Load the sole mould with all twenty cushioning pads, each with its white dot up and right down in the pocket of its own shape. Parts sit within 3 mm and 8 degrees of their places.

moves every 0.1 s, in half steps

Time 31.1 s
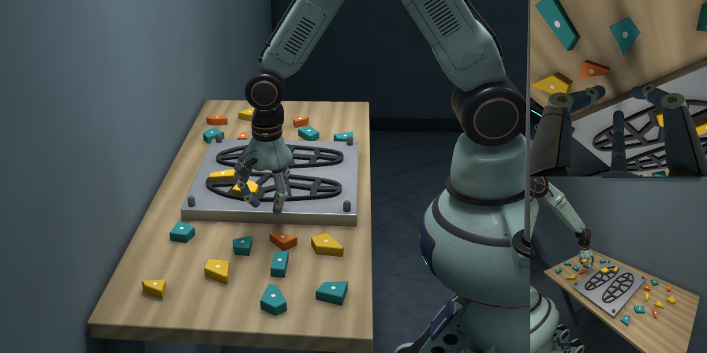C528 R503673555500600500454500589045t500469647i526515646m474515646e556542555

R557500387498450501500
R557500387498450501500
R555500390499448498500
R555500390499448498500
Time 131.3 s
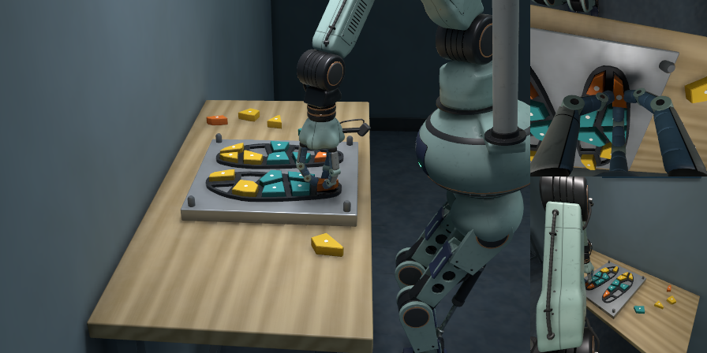C528 R529676582501600499451500413014t500485645i514508646m487507645e573551625

R498510501t500506497i491494495m508496496
R500508500t500499500i501500500m499500500
Rt500497500i502501500m497501500
R500502500501500502500i502501500
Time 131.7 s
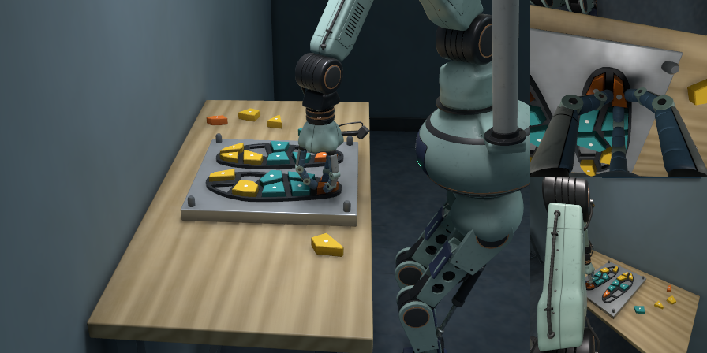C528 R529677583502600498450500413019t500482645i516509647m485508645e572552625

hold
hold
hold
Rt500498500i501501500m498501500
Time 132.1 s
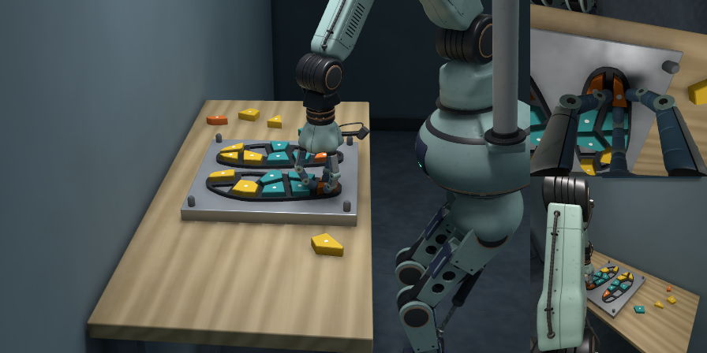C528 R529678583501600499450499413021t500482645i517510646m484509645e572552625

hold
hold
Rt500498500
hold
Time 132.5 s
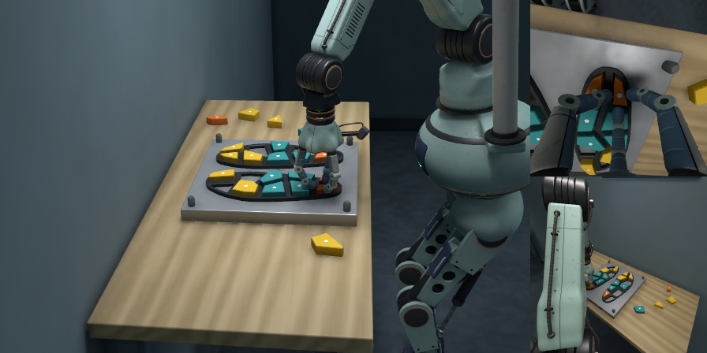C528 R529677583501600499450499413024t500481645i518511646m483509645e572552625

hold
Rt500498501
R500498500
R500490500t500497501
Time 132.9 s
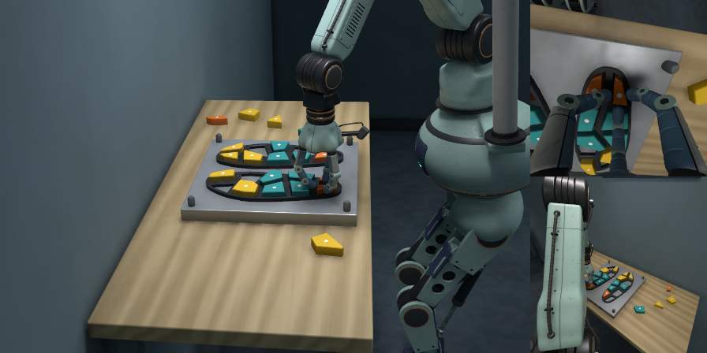C528 R529677582501600499450500413024t500480645i518511646m483509645e572552625

R501482498
R500480485500508500500t500499501i502501500m499501501
R499484469500518500500t500494501i507504500m493504501
R497492440500534500500t500489501i511506500m488507501
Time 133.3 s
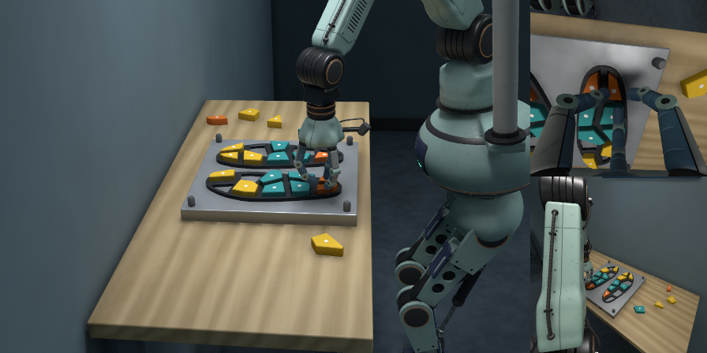C528 R529673579501600498445499417030t500476646i520512646m481511646e573551625

R496500414500548500500
R494508389502562501500t500494500i506503500
R495514376502568501500m497502500
R495526383501566502500
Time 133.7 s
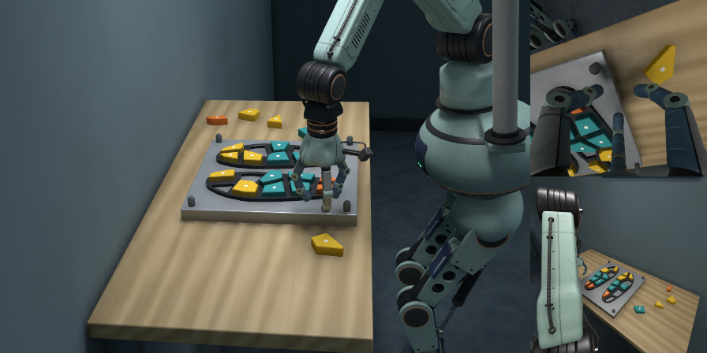C528 R528675557501600500415501447051t500466646i529517647m471516646e572560611

R495534399499556502500t500499500
R496532430498540501500
R498526457498524501500
R499514482498512501500
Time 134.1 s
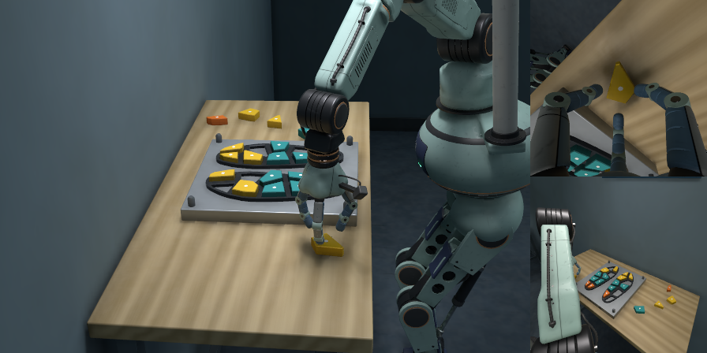C528 R527681541500600500403500476053t500466646i530517647m470517646e570572601

R500504494
R500500500
R500500500500500500500
hold
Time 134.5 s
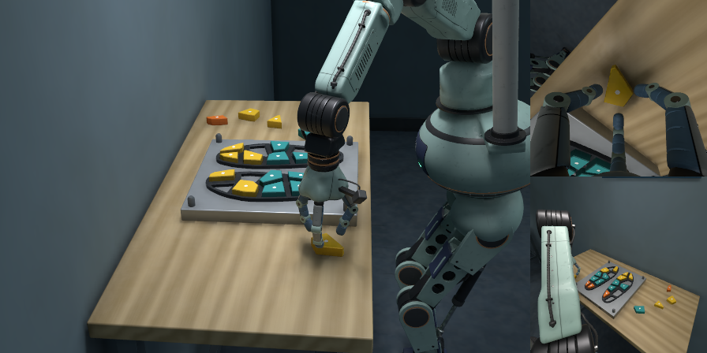C528 R527682540500600500402500478053t500465646i530517647m470517646e570573600

hold
R500508500
R500516500501500502500
R498520501
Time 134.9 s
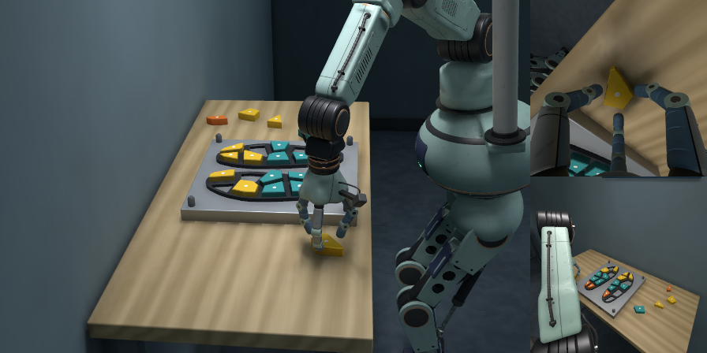C528 R527684540500600500402500478053t500465646i530517647m470517646e570574600

R501518502t500505500i496498500m504498500
R501512502
R500506500t500505500i496498500m504498500
Rt500505500i496498500m504498500
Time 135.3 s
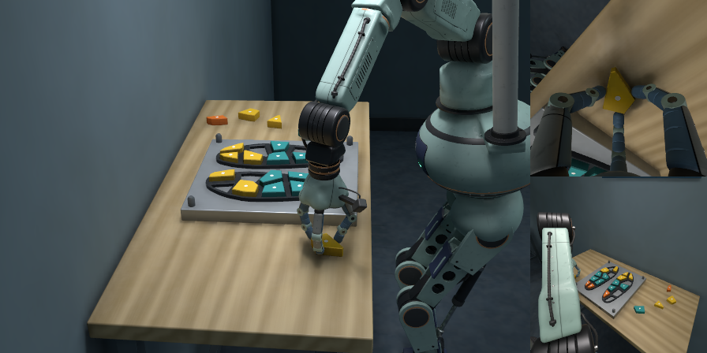C528 R527686540499600500402500478044t500471646i526515647m474515646e569575599

Ri496498500m504498500
Rt500505498i492495497m507496497
Rt500517492i478487488m522487489
R500498500t500527486i467480478m533481479
R499486502t500527486i466480478m533481479
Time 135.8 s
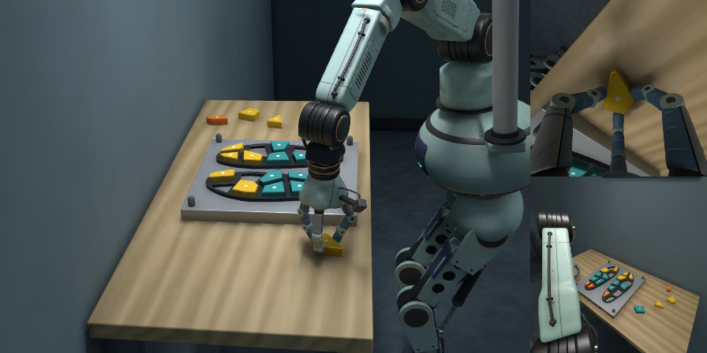C528 R527686540499600500402500478038t500474645i524514646m476513645e569575599

R496472509t500528485i465479476m535481477
R490456530500504500500i464479475
R480448554500506500500m535481476
R470448582500508500500
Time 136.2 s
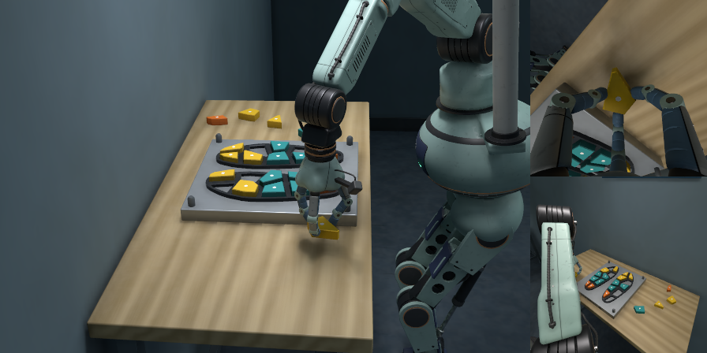C528 R525679545499600500402499480037t500474645i524514646m476513645e570568605

R464458604501510498500
R459474616501512498500
R458490619500512500500
R458498619500512500500
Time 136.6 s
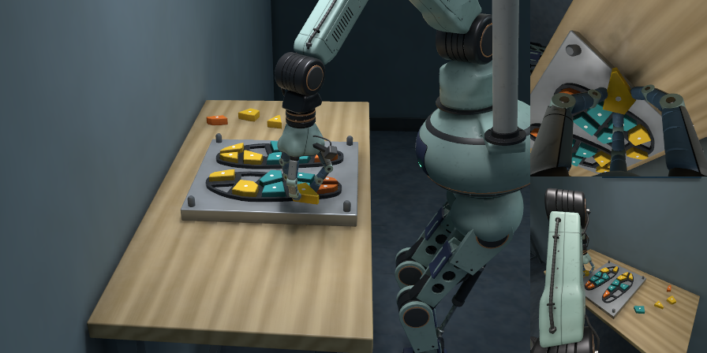C528 R516672571500600499401499488037t500474645i524514646m476513645e568558619

R458500619502514499500
R456500619502514499500i464478475m536482477
R456500619502512499500
R458500619502512499500
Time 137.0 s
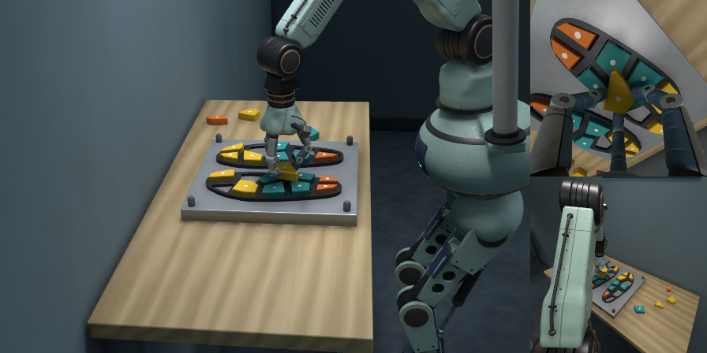C528 R507672597500600500400500498037t500474645i524514646m477513645e565554632

R458500619502512501500
R458500621502512501500
R459500616500512500500
R463500607500512500500
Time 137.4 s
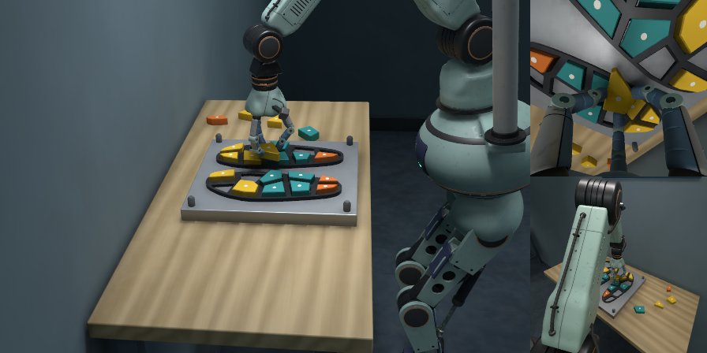C528 R498671622500600499400500507037t500474645i524514646m477513645e562553644

R466502591502510499500
R475508564502506501500
R485516540502504501500
R495518518
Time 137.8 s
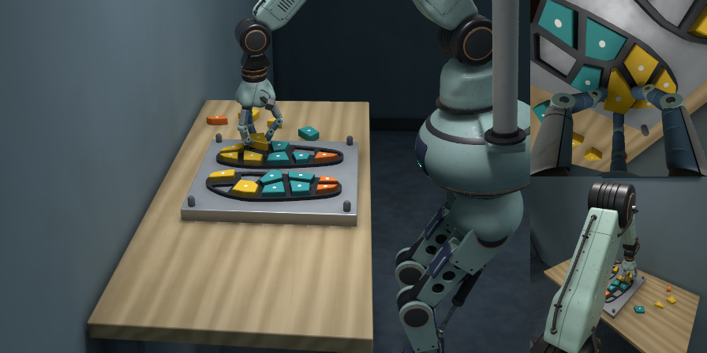C528 R493673637500600500401500512037t500474645i524514646m477513645e559555650

R499516504
R500510500
hold
hold
Rm536483476
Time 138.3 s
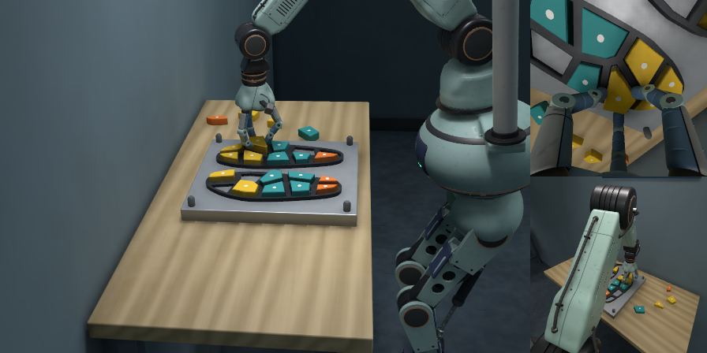C528 R493676638500600501401500513037t500474645i524514646m477513645e558556650

Rt500525487i466480477m534484478
R502504499498500501500t500522490i469482481m531486482
R502508499t500516493i477486488m523489489
R500508500t500506498i491495497m508496497
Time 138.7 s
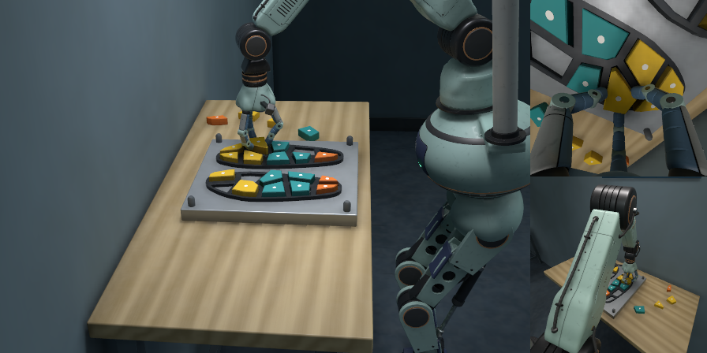C528 R493676638499600500401499513038t500474645i525514646m477514645e558556650

R498506499t500499500i501500500m499500500
Rt500497500i502501500m497501500
R500502500i502501500m498501500
Ri501501500
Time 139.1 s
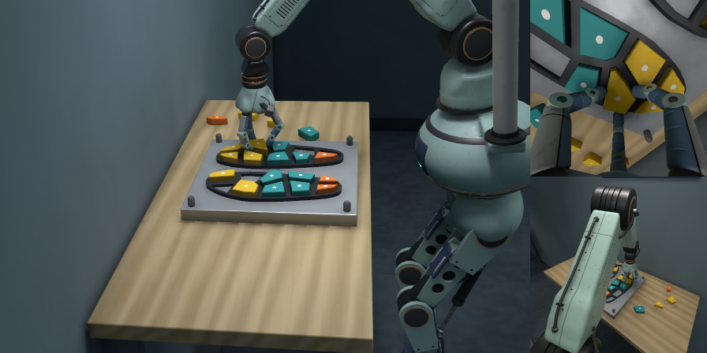C528 R493677638499600500401499513044t500471645i527515646m474515646e558556650

hold
hold
Rt500498500i502501500m498501500
hold
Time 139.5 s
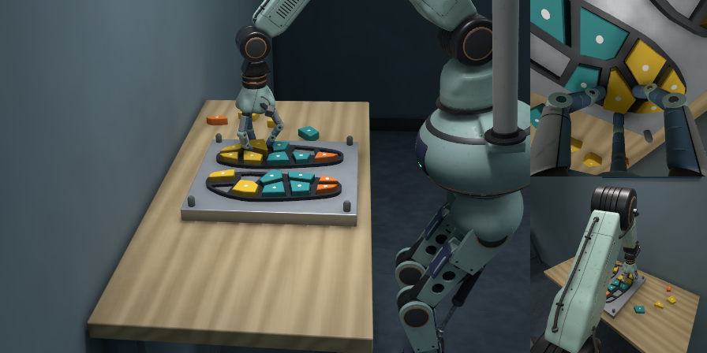C528 R493677638499600500401499513045t500470645i527515646m474515646e557556650

Rt500499500i502501500m499501500
hold
Ri502501500
hold
Ri502502500
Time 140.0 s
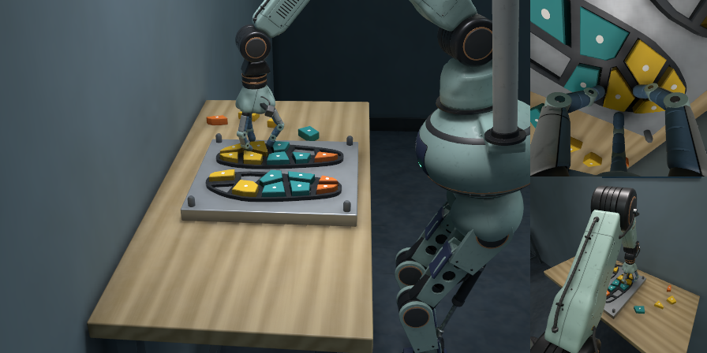C528 R493677638499600500401499513047t500469645i528516646m473516646e557556650

hold
Ri503502501
hold
R500496500
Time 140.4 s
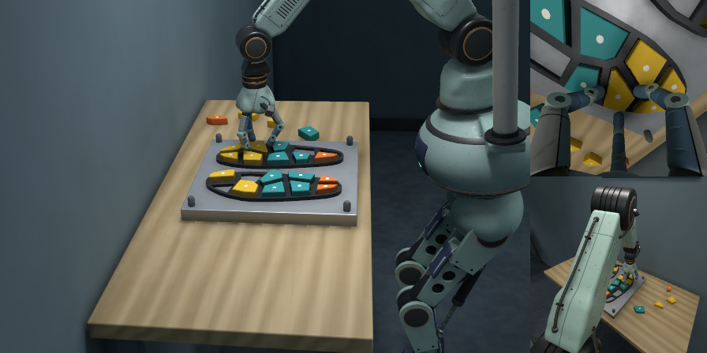C528 R493677638499600500401499513048t500469645i528517646m473516646e558556650

R499486498
R498482507500498500500
R498482521500494500500t500498500i500499500m498501500
R497488547500488500500t500497501i500499500
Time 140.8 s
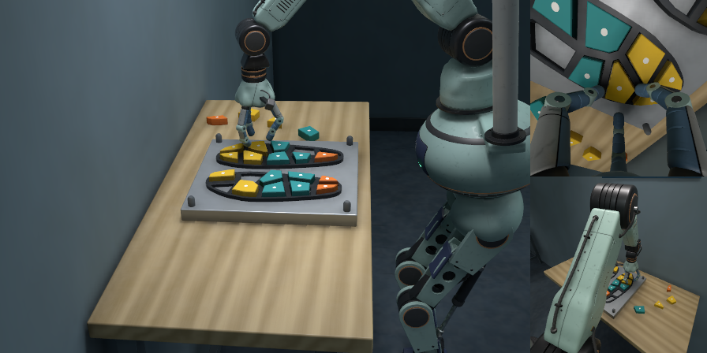C528 R493674641499600500400499510051t500468645i531517647m472517646e559555651

R493494575500480500500t500497501m498501501
R490500601500474500500t500498501
R489502620500468500500
R488500631502464499500
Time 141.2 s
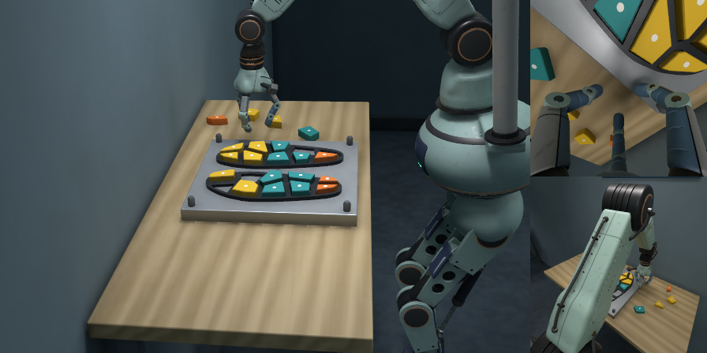C528 R491673664499600499401499488053t500466647i531517647m470517647e559554661

R487500633502464499500
R488504631502466499500
R486510631502464499500
R487520625502466499500
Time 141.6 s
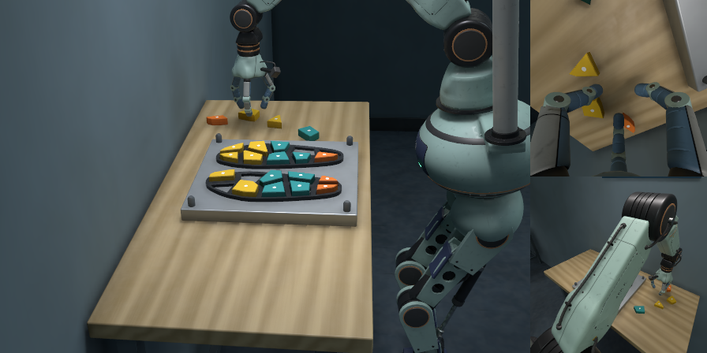C528 R489674689500600499406499466053t500466647i531517647m470517647e556558673

R490532609502470499500
R492534586502476499500
R494530558502484501500
R496520530501492502500
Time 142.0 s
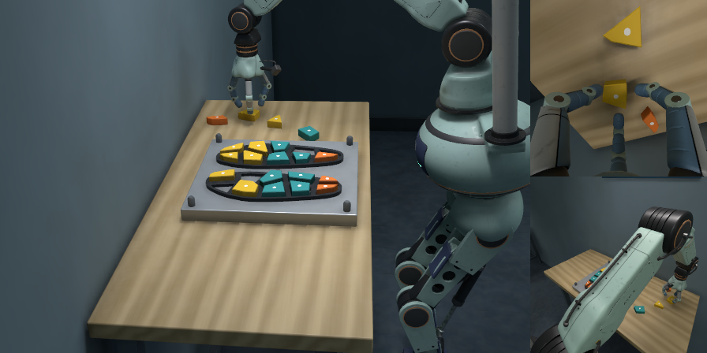C528 R488681709500600500414500449053t500466647i531517647m470517647e553566683

hold
hold
hold
hold
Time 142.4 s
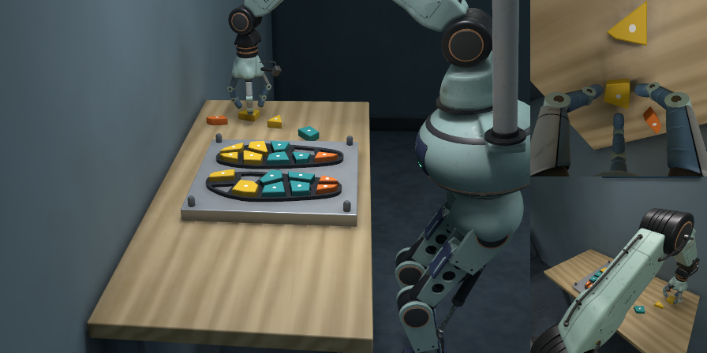C528 R487682710500600500414500448053t500466647i531517647m470517647e552567684

R500508500502500499500
R500514500
R500518500
R500516500t500505500i496498500m505497500
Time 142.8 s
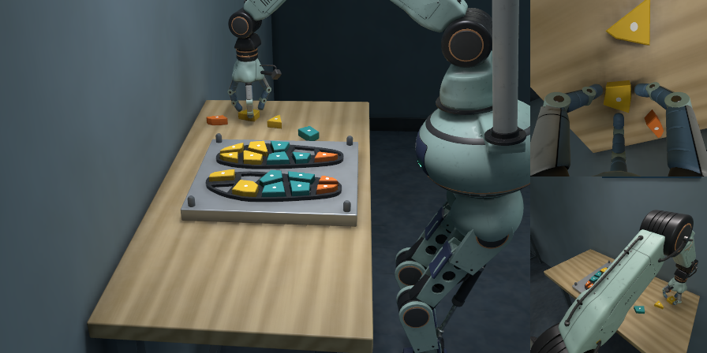C528 R487685710500600500414500448053t500466647i531517647m470517647e551568684

R502512499
R500506500t500505500i496498500m505497500
Rt500504500i496498500m503498500
Rt500505498i493496498m507496497
Rt500517493i478488490m522487489
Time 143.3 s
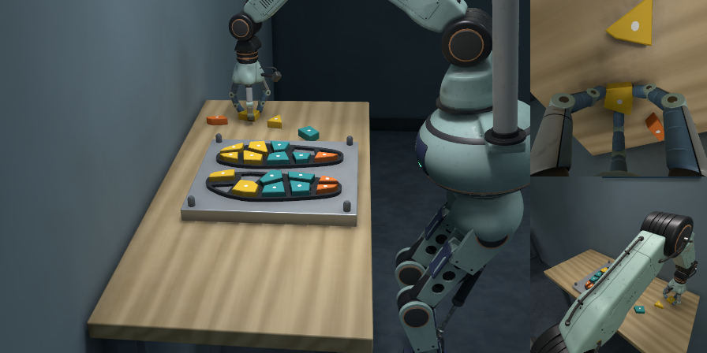C528 R487686710500600500414500448043t500471647i527515647m475514647e551569684

Rt500527487i467481480m533481479
R501498498500502500500t500526487i467481479
R501488489500508500500i467481480m530483481
R501474475500518500500t500524489i468482481m528483483
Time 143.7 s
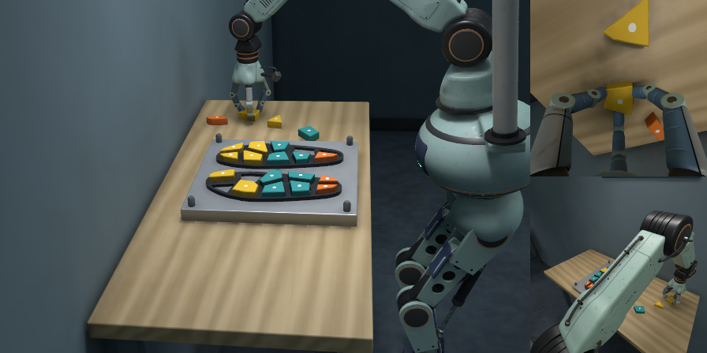C528 R488686709500600500414500450038t500473645i526514646m478513645e551568684

R502456449500538500500
R503444424500556500500
R503448405500568500500
R504458394499576498500
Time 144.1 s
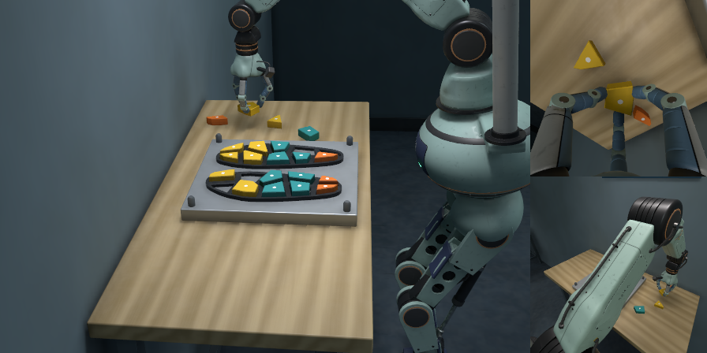C528 R488675694500600501401500486038t500473645i525515646m478513645e555560675

R503474389498582499500t500523489i469481481m528484483
R503490389498582501500
R503500389498584501500
R503500389498584501500
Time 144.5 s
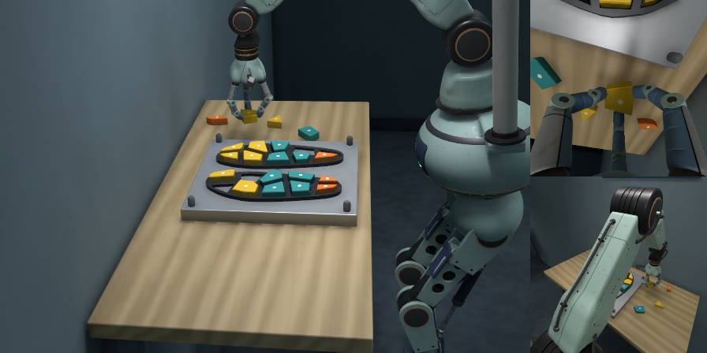C528 R488671673500600500408500539038t500473645i526514646m478513645e558556664

R503500391500584500500
R503500389500584500500
R503500389498582501500
R505500388498582501500
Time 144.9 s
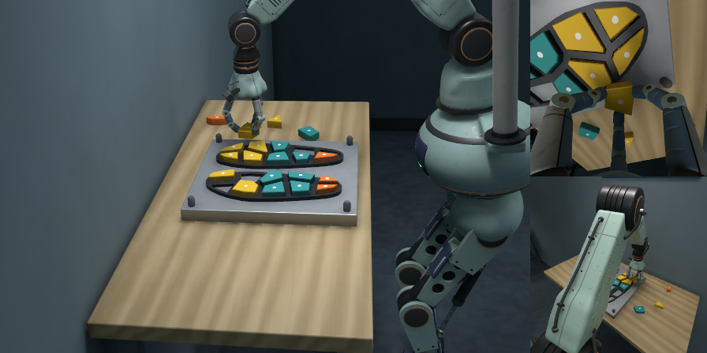C528 R488671645500600500454500589038t500473645i526514646m478513645e558556654

R503500391498582501500
R503500389498584501500
R503500391498584501500
R503502391498582501500
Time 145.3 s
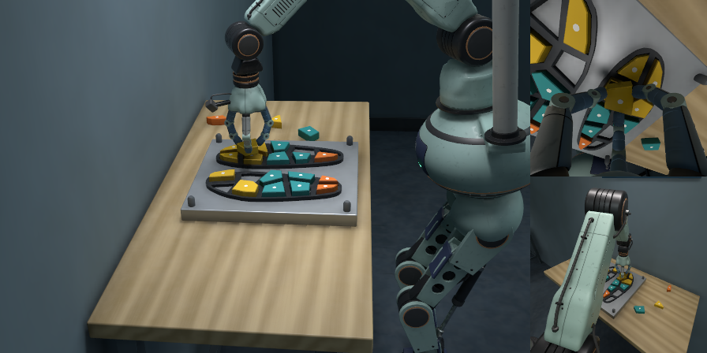C528 R489671621500600500515500599038t500473645i526514646m478513645e557558643

R502508401498574501500
R502516414498564501500i469480480m528484483
R501518441500544500500
R502516464500528500500
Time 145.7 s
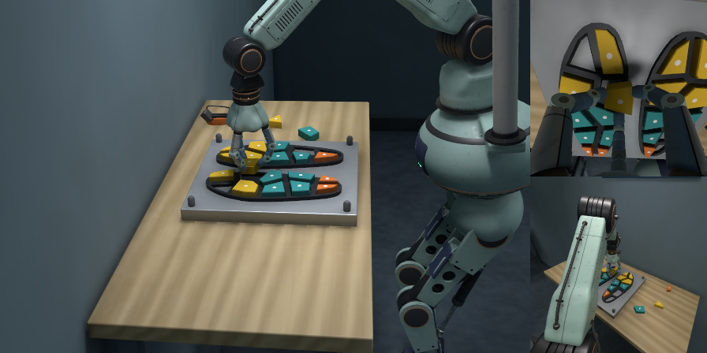C528 R489674604499600500555501584038t500473645i526514646m478513645e555563634

R501510483498514501500
hold
hold
hold
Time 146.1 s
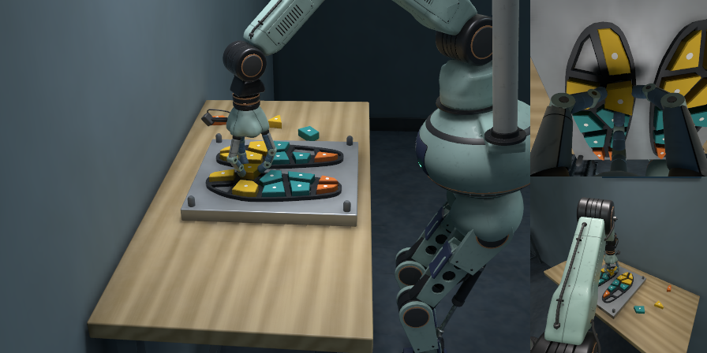C528 R489675601499600499562501578038t500473645i526514646m478513645e555564633

R501502502502502501500t500520492i473483485m523487488
R502504501503506503500t500517493i477485488m520489490
R502506501t500514494i479487489m517490492
R501506502t500510496i485490493m512493495
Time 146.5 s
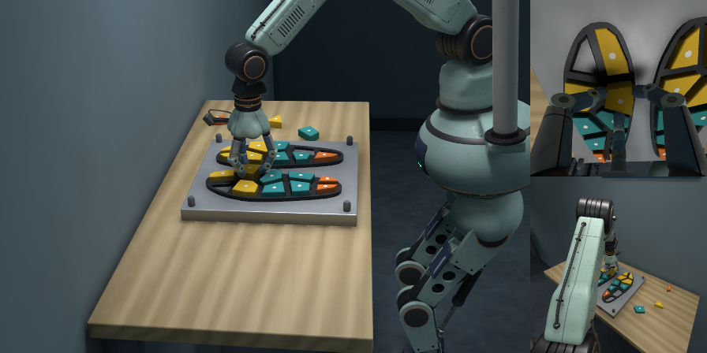C528 R489676601498600501564501577039t500473646i526514646m478513645e555564632

Rt500504499i494497499m504498499
R500504500t500499500i500501500m499501500
R500502500t500498500i502502500m498502500
R498502501t500497500i503502500m497502500
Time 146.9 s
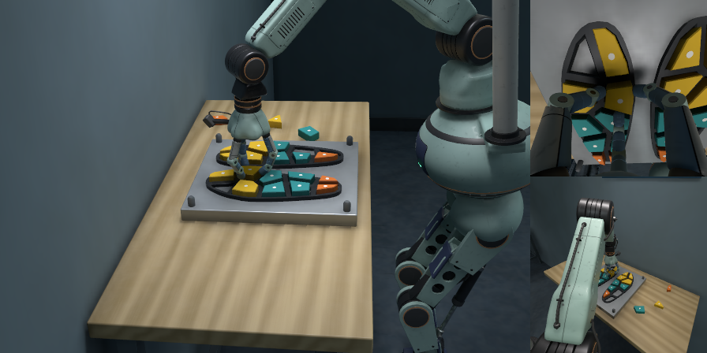C528 R489677601498600501564501577044t500470646i528515647m476514646e555564632

R498500501
Ri501500500
Rm498501500
Rt500498500m497501500
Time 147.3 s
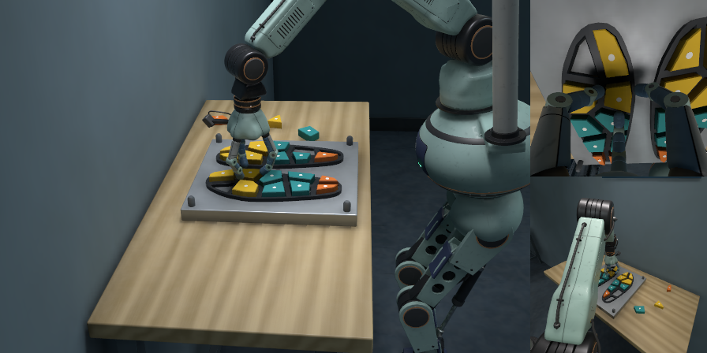C528 R489677601498600501564501577048t500468646i530516647m474516646e555564632

Ri500501500
Rm498501500
R500492500t500499500
R501484502
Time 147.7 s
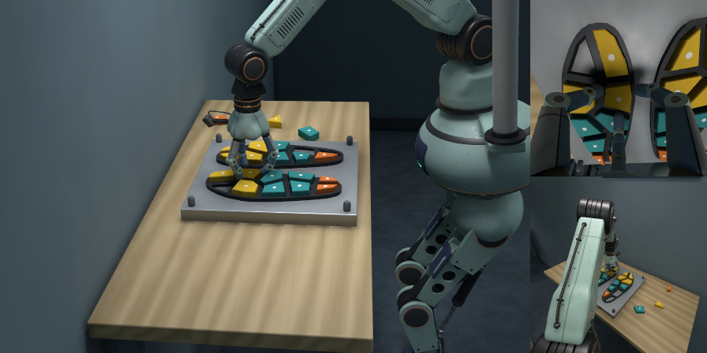C528 R489677601498600501564501577051t500467646i530517647m472517646e555564632

R498482513500492500500
R493486527500482500500t500504501i496498500m503498501
R487492554499464498500
R481498577499448498500t500504500i496498500m504498500
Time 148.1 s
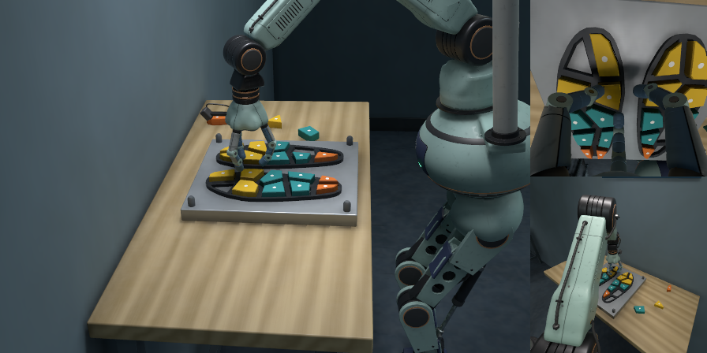C528 R488673608498600500552501585046t500469647i527516647m473516647e556562636

R476500597500434500500t500505500i496498500m505497500
R474500610500426500500t500504499i496498499m505497499
R472500617502420499500t500514495i483490493m517490493
R472500617502420499500t500505498i494496498m506496498
